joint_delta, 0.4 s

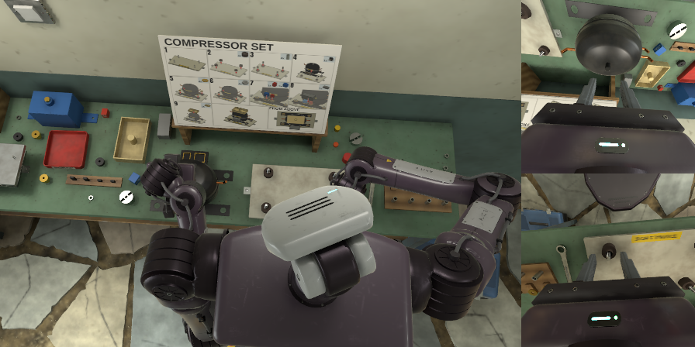R joints 53 39 -93 108 -71 -35 153, 319 -121 57, 0 0 -100, 0 100 0, 44. L joints -22 -8 10 139 43 -92 -55, 359 310 211, 41 0 -91, 0 100 0, 44. Torso joints 901. Base. Camera -20 76 1339, 32 2 -95, 6 -100 0

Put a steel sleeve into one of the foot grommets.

R518570519536492531468497 L500499500499500501499500 B500500500
